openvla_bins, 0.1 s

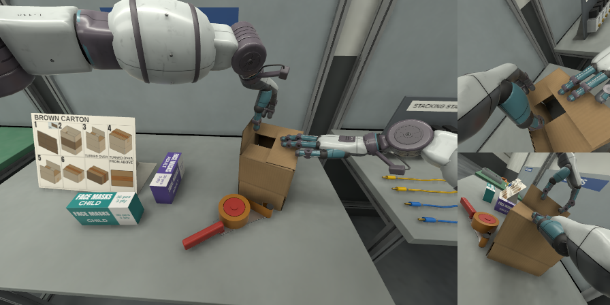R 283 48 614, -30 62 72, -80 -58 17, 34, tips 72 128 91, 38 176 121, 6 188 126. L 116 -115 609, 1 78 62, -51 54 -67, 76, tips 22 -10 153, 30 -106 154, 6 -106 154. Base. Head 0 38. Camera 568, 0 -79 -62

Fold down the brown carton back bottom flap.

128 128 128 128 128 128 67 128 128 128 128 128 128 128 127 129 127 125 124 129 135 133 126 128 125 128 128 131 128 128 131 128 128 128 128 128 128
